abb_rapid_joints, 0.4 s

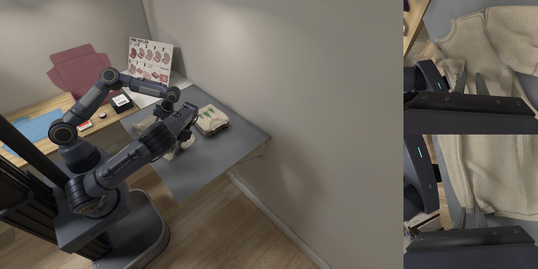R joints 8 57 31 75 -30 95 -55, 448 -126 833, -55 0 -83, 83 -1 -55, 22. L joints 0 66 37 65 -46 106 -75, 475 93 834, -49 26 -83, 72 -42 -56, 22. Torso joints 429. Base. Camera 225 -729 1582, 38 57 -73, 79 -61 -7
T_ROB_R: MoveAbsJ [7.9,56.8,30.9,75.3,-30.5,94.6,-55.1], vmax, fine, tool0;
T_ROB_R: g_MoveTo 21.5;
T_ROB_L: MoveAbsJ [-0.1,66.4,36.8,64.7,-45.5,106.2,-75.1], vmax, fine, tool0;
T_ROB_L: g_MoveTo 22.0;
Set_torso [429.2];
Set_base [0.0,0.0,0.0];

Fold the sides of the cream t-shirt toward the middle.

T_ROB_R: MoveAbsJ [5.2,57.3,31.2,65.6,-29.7,102.7,-57.1], vmax, fine, tool0;
T_ROB_R: g_MoveTo 32.5;
T_ROB_L: MoveAbsJ [-7.2,65.7,29.8,53.8,-40.3,111.7,-81.3], vmax, fine, tool0;
T_ROB_L: g_MoveTo 33.0;
Set_base [-0.2,0.0,0.0];
